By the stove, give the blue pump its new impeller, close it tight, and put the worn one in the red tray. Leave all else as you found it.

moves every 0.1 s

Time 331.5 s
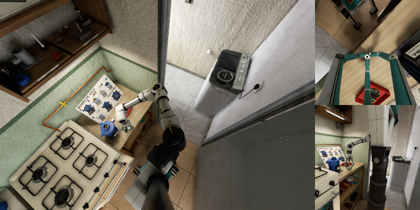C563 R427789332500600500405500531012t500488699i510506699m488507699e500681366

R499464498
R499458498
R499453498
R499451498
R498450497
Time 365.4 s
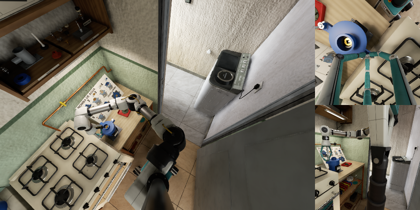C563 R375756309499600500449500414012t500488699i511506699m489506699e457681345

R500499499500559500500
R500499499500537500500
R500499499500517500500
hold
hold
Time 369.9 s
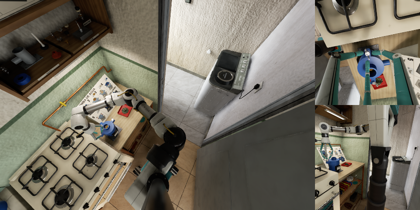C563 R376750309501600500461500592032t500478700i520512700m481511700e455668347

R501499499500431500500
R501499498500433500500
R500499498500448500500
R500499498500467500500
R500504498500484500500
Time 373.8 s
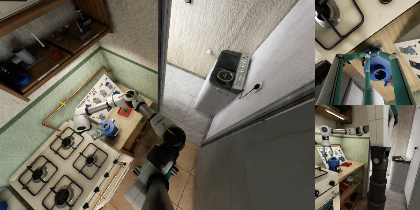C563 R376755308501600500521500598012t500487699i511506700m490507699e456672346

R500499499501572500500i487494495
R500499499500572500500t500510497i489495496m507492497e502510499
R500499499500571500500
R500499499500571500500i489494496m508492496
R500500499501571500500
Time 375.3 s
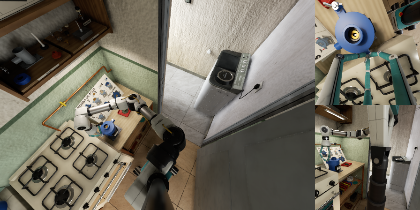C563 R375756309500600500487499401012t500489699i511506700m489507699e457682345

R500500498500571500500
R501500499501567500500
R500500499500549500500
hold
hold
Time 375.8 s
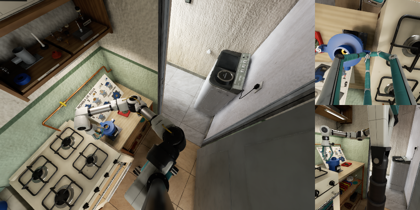C563 R375756309499600500419499441012t500488699i511506700m489507699e458685344

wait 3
Rt500506498i492496497m506494497
Rt500499500i500500501m500500501
Ri501500500m499500500
Rt500499500i501501500m498501500
Rt500498500i501501499
Rt500497500i502501500m497501500
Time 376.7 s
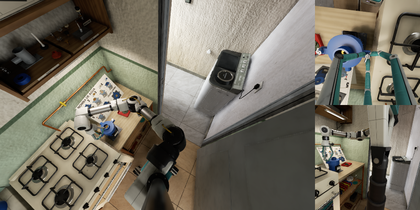C563 R375756309499600500418499443016t500486699i513507700m488508699e458685344

Rt500492500i507504500m492503500
hold
Rm496502500
hold
R500495498500499500500
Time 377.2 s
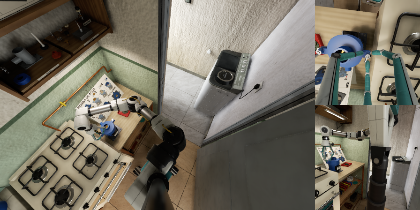C563 R375756309499600500418499443032t500478699i520511700m481511699e458685344

R500490499500497500500
R500485499500496500500
R500482499501495500500
R501484499501483500500
R501489498500464500500
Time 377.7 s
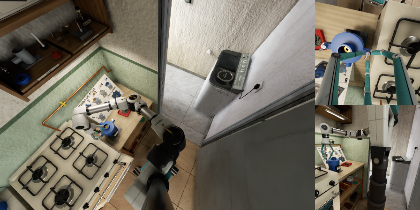C563 R375750309499600500425500433032t500478699i520511700m481511699e457682345

R501494499500446499500
R500497498500436500500
R500498498500432500500
R500499498500431500500
R501498498500431500500
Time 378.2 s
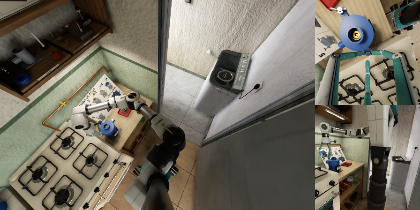C563 R375750309500600500507500400032t500478699i520511700m481511699e457678346

R501499498500431500500
R500498498500431500500
R500499498500431500500
R500499498500431500500
R500499498500431500500
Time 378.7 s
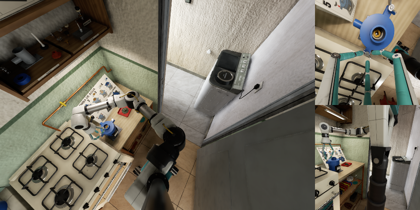C563 R375750308501600499587499451032t500478699i520511700m481511699e456675346

R500499499500431501500
R500499499500431501500
R501499499500431500500
R500498498500431500500
R500498498500431500500
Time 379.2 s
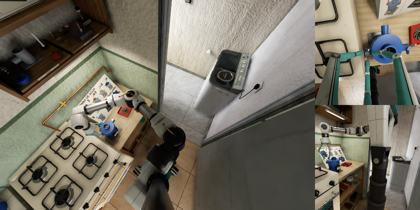C563 R375749308501600500589500546032t500478699i520511700m481511699e456672346

R500499499500431500500
R500499499500431500500
R500499499500431500500
R500499499500431500500
R500499499500431500500
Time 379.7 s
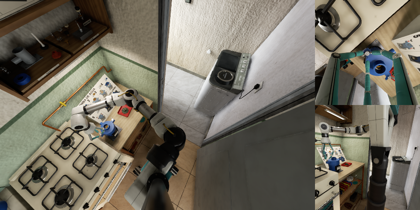C563 R376749308501600500510500599032t500478699i520511700m481511699e455670347

R501499499500431500500
R501499499500431500500
R500499498500431500500
R500499498500431500500
R500499498500440500500
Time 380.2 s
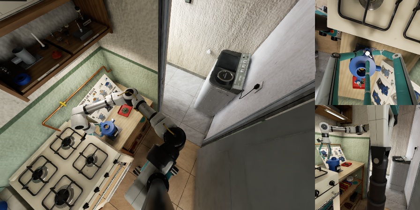C563 R376749309500600501423500563032t500478699i520511700m481511699e455668347

R501499498500458500500
R501502499500476500500
R501507499
R500513499
R500516498
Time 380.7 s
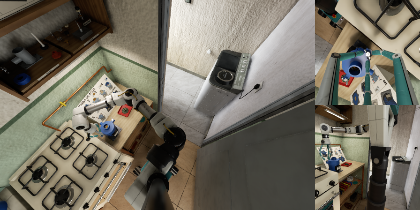C563 R376752309500600500408500538032t500478699i520511700m481511699e455668347

R500513498
R500508498
hold
hold
hold
Rt500502500i497498499m502499500
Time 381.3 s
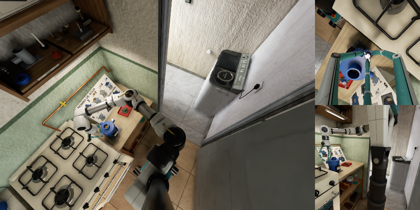C563 R376755309500600500408500538032t500478699i520511700m481511699e455670346

Rt500504500i495497499m504498500
Ri495497500m504498500
Rt500504500i496498500m504497500
Rt500504500i496498500m504497500
Rt500504500i496498500
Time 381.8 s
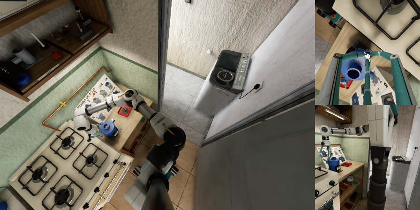C563 R376755309500600500408500538017t500485699i513507699m487507699e455670346

Rt500504500i496498500m504498500
Rt500504500i500500501m504498500
Rt500499500i501500500m504498500
Rm501500500
Rt500505498i491495496m507497497
Rt500511497i486492495m512493495
Rt500507498i490495497m508496497
Rt500507498i490494496m510495496
Rt500508497i488493495m512494495
R500499498500510500500t500509497i487492495m513493495
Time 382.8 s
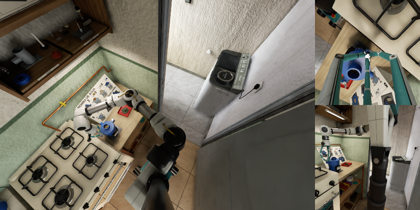C563 R376755309500600500408500538012t500487699i511507699m490506699e455670346

R500499498500528500500
R500499498500545500500
R500499498500555500500i487494495m512493495
R500499498500558500500
R500499498500559500500
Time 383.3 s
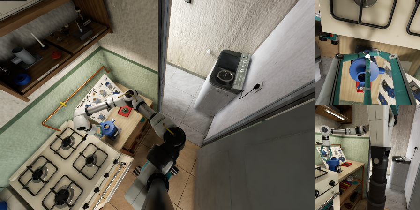C563 R376755309500600500444500583012t500488699i512505699m490506699e455671346

R500499499500560500500t500510497i484494495m513491495
R500499499500560500500t500512496i482493493m514490493e502509499
R500499499500560500500t500513496i480492493m516489493
R500499499501559500500t500509497i486495495m511492495
R500499499501559500500i485495495m512493495
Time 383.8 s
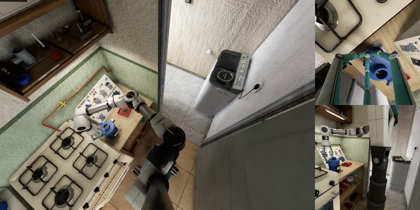C563 R376756308500600499525500597011t500488699i511506699m490505699e456674346

R499499499501560500500i486495495
R499499500500560500500i485495495
R499498500500560500500t500511496i483494494m515492494
R500498500500560500500t500512496i482492493m517491493
R500498500500560500500t500513496i481492493m518491493
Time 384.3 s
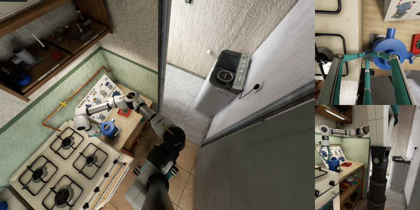C563 R375756308500600499590500545011t500488699i511506699m489505699e456676346

R500498500501560500500
R501498500501559500500t500512496
R501498500501559500500i481491492
R501499500500559500500
R501499499500560500500
